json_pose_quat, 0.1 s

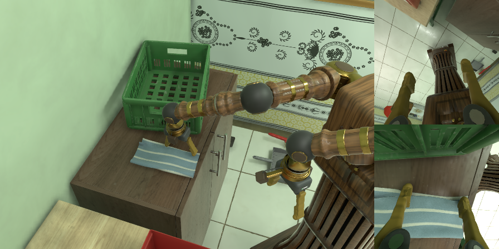R 517 -434 18, -15 -6 -99, -61 79 4, 100. L 414 14 232, 0 0 -100, 0 -100 0, 100. Camera 860 368 1048, -29 -63 -72, -90 43 -1
{"right": {"position": [0.517, -0.434, 0.018], "rotation": [0.079, 0.325, -0.943, 0.006], "gripper": 0.100}, "left": {"position": [0.414, 0.014, 0.232], "rotation": [0.002, -1.000, 0.000, 0.001], "gripper": 0.100}}

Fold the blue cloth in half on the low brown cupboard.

{"right": {"position": [0.517, -0.433, 0.024], "rotation": [0.082, 0.324, -0.942, -0.001]}}
